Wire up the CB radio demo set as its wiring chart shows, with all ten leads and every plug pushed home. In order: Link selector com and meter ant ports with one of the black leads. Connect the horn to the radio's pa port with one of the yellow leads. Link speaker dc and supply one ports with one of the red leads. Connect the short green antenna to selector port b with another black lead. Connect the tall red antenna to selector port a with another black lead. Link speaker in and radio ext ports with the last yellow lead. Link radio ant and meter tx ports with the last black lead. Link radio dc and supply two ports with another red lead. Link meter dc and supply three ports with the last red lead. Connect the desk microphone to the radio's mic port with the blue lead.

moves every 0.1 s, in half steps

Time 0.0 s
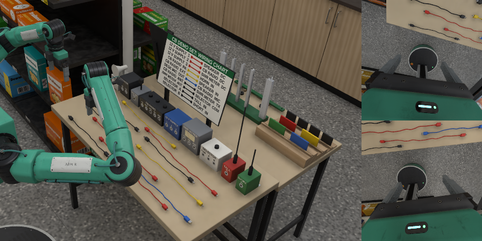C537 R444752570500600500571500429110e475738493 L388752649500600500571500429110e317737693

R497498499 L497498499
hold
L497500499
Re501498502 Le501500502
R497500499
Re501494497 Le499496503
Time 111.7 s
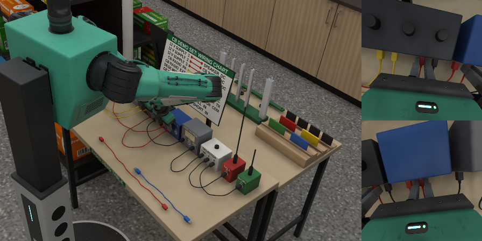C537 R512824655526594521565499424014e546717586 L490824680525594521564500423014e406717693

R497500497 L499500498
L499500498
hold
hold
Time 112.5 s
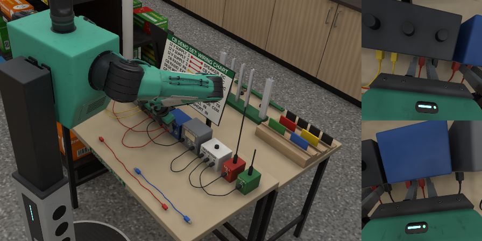C537 R512825655526594522565500424025e546718586 L490824680526594522564500423025e405717694

R494484496 L496484495
R493460494 L493460494
R494446481500504500500 L483446496500494500500
R497450460500512500500 L468450496500486500500
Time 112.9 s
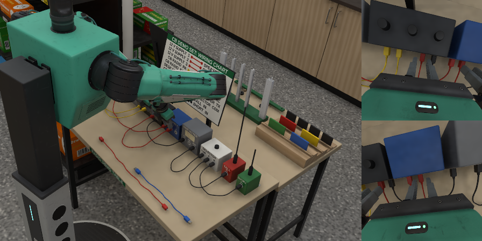C537 R511817652527594521563500422025e549714585 L488816680526594523567500425025e403713696

R500464431500524500500 L453464491500478500500
R505478405500532500500 L442478485500470500500
R507488389500536500500 L439488477500466500500
R509496384500536500500 L440496475500464500500
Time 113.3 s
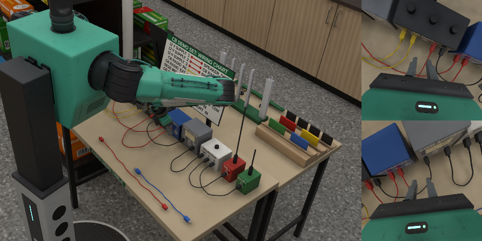C537 R512812632531594515543500410025e556713574 L476812676520594528582500442025e395713699

R510502386500536500500 L441502472500464500500
R510504386499536498500 L441504472501464502500
R508502389499536498504 L443502471500466500504
R507502389500536500500 L445502471500464500500e481518495
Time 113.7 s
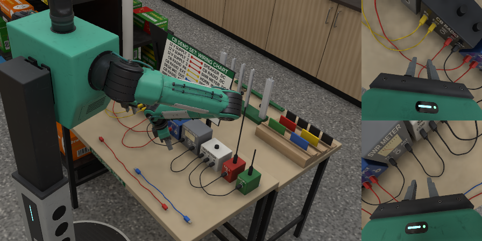C537 R514813607534594506517500401029e561716559 L463813671512594533594500466029e388718698

R505502390498536501500 L445504471500464500500
R504502393498536501500 L448504467500464500500
R503502395500536500500 L449504465500466500500
R502502400499536498500 L451502464501466502500
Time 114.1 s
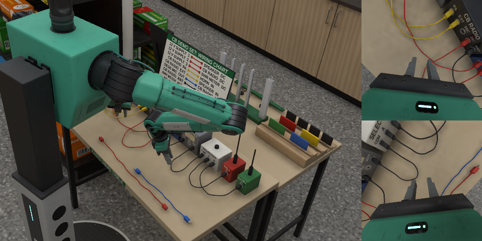C537 R515813587534594498493500400029e564718542 L454814664504594534599499489029e384723696

R500502400499536498500e506500435 L451502464501464502500
R497502404500536500500 L454502461500464500500
R495502407500536500500 L455502458500464500500
R495506409500538500500 L458504455500464500500
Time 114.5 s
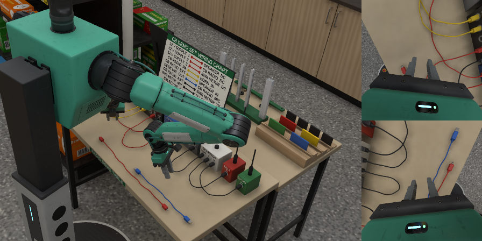C537 R515814564532594487463500407029e564718526 L443814655493594534598500520029e380729693

R492510412500536500500 L461510453500466500500
R490516418500536500500 L465518452500466500500
R489520425500536500500 L468522455500464500500
R489524435500536500500 L472524457500464500500
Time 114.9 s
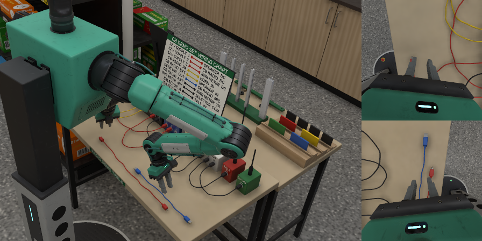C537 R513818546527594479439500421029e563718513 L435818645484594531589500545029e378738688

R489524446499534498500 L475524460500466500500
R490520459499532498500e496502484 L483522468500470500500
R494512474500524500500 L487514479500478500500
R495504489 L494506491
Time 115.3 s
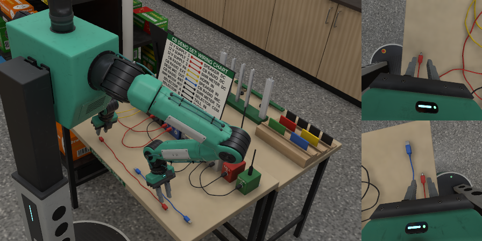C537 R512822539523594474424501435029e561719508 L432822639478594527579500562029e377744683

hold
hold
L497498499
hold
hold
R498498501
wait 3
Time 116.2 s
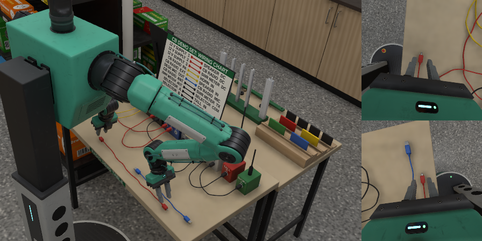C537 R512822539523594474424500435029e561719508 L432822639479594527579500562029e377744683

R496524500500504500497 L496522500499498498497
R495546498501506502507 L493542499499496498500
R496548500501504502500 L495544498500496500500
R497536499500502500500 L497536499
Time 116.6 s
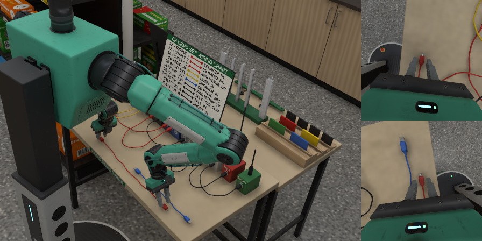C537 R511830539521594473422500437026e560723510 L432829639478594527577500563026e377747681

R497520499 L499522498
hold
L497498499
R497498499500500500474 L497498499500500500474
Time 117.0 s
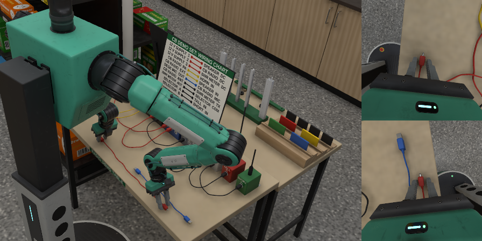C537 R511833539521594473422500437026e559725510 L432832639478594527577500563026e377748680

hold
hold
hold
R498496501 L497496499
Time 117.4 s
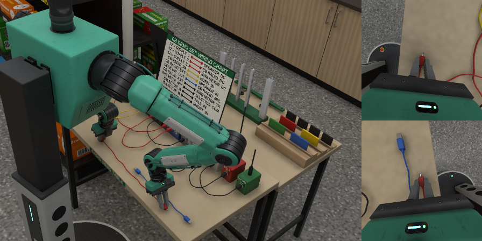C537 R511833539521594473422500437014e559725510 L432832639478594526577500563014e377748680

R498484501 L497484499
R498468501500498500500 L498468501499502498500
R498450501502488499500 L498450501499510498500
R502440504503478497500 L501440502501522497500
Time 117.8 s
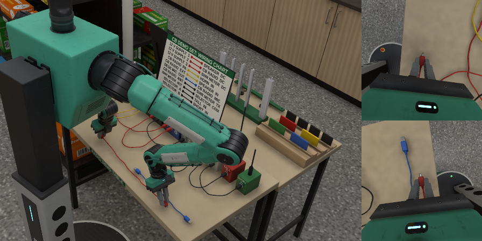C537 R511826539522594475424500434014e560721508 L432826639480594527579500561014e377745682

R508430514503470497500 L510430504503530497500
R512426525503464497500e515462500 L523426508503534497500
R514426535503462497500 L534426514503536497500
R518430544503462497500 L541432516501536497500
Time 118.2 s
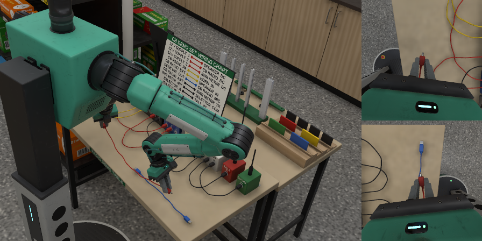C537 R514811544529594484444503418014e563713507 L437811641490594532592496539014e380737688

R521436556503462497500 L550436516501536497500
R524446564503462497500 L557444518502538495500
R527460571506464498500 L566458518502536495500
R527470577506464498500 L573470520500536496500
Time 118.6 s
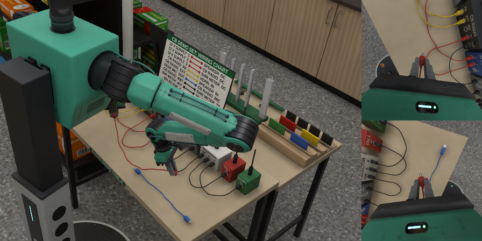C537 R520799558534594495469507405014e566707509 L450799645502594535599493513014e388728693

R528482586506462498500e513480538 L580482521500538494500
R528494590504462498500e514484544 L582494521500536494500
R525500593504462500500e510488546 L584502520500536494500
R522504597506462500500e511488547 L587504516500538494500
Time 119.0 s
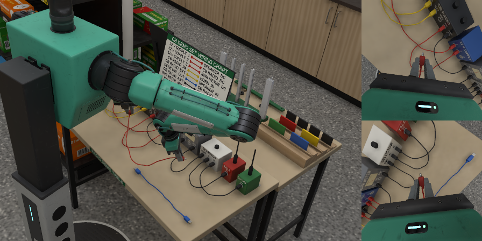C537 R526798577534594508497510401014e568704517 L468797649515594532598490485014e396721695

R521508595506462500500e508490551 L590508513498538494500
R520516596504462500500 L590516509498536494500
R515530595505462502500 L588528503498536494500
R507544592505462502500 L585542496498538494500
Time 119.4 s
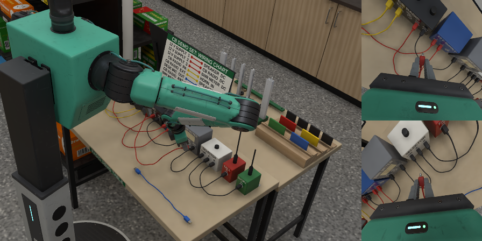C537 R531802598529593521525513404014e570703529 L488801651526593525590486458014e406718693

R497556583505462502500 L575556489498536494500
R489566578505462502500e488526570 L567566479498536494500
R479566571505462502500e486524571 L561568471498536494500
R475560566505464502500 L556562468496536495500
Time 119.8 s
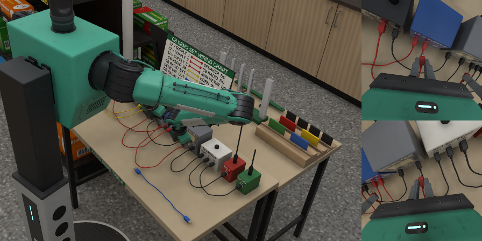C537 R530816616521593531551517416014e567708544 L504815647534593515575483436014e416723686

R480550551503472501500 L543552474497528497500
R488536533503480501500e486526525 L529538482498518496500
R493518514e491520506 L513520488499510498500
R496504502 L500504496
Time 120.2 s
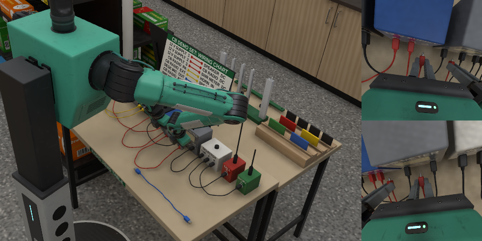C537 R528824624514592536564519425014e564713550 L512824643538592508564481425014e422726680

hold
R496498500
hold
hold
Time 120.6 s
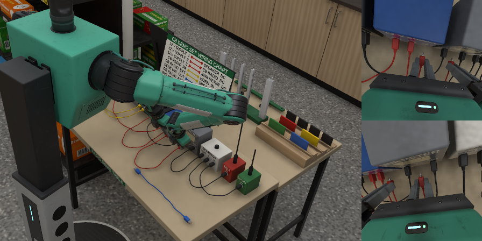C537 R527825624514592536563519425014e564714550 L512824643538592508563481425014e422726681

R512496508 L509502507
R522496517 L519504514500498500500
R523498519 L519502516
R519498516 L517500515
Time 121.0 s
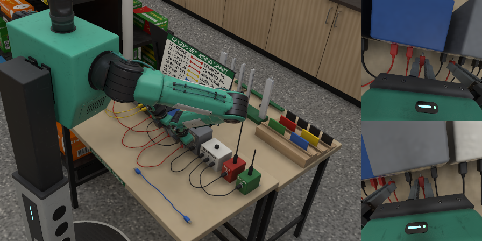C537 R531824627514592536563519425014e565712551 L515825646537592508564481426014e424726679

R514496514 L512498514
R513496512 L512498513
R517496515 L516500517
R520496518 L519500520
